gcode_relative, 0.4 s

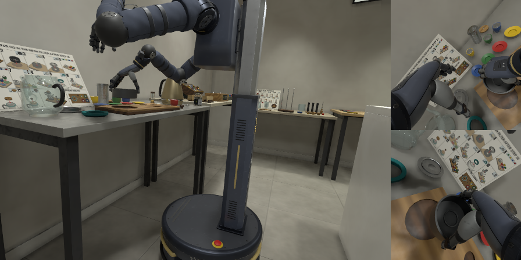R 460 129 898, 1 1 -100, 91 41 1, 96, tips 15 -14 121, 22 114 119, 4 114 121, -12 110 120, -28 106 101. L 480 230 1075, 0 0 -100, -94 34 0, 96, tips 15 12 123, 21 -106 124, 4 -106 125, -13 -107 122, -28 -104 102. Base. Camera -228 1029 931, 32 -93 -19, -94 -34 7

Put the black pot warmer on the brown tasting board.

T1 G91 G1 X-24.1 Y36.8 Z-25.9 A-0.2 B0.1 C0.9 S96.0
T1 M100 (index) -0.6 -1.3 -0.1
T1 M100 (ring) 0.2 -1.5 0.5
